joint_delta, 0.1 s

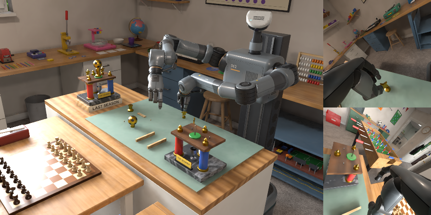R joints 94 65 -80 96 102 -52 6, 655 -109 251, 0 0 -100, 71 71 0, 40, tips 17 8 117, 27 85 118, 6 44 75, -13 40 66. L joints 84 11 -79 98 102 -51 -33, 302 -261 78, -3 -4 -100, 61 79 -5, 16, tips 17 -32 123, 25 -64 124, 6 -64 124, -13 -40 66. Torso joints 558. Base. Camera 1521 832 799, -63 -66 -40, -73 68 2

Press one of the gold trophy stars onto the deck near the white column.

R500500500500500500500501t500500500i500500500m500500500r500500500 L485492484494484515493484t501485495i499508498m500508497r500500498 B500500500
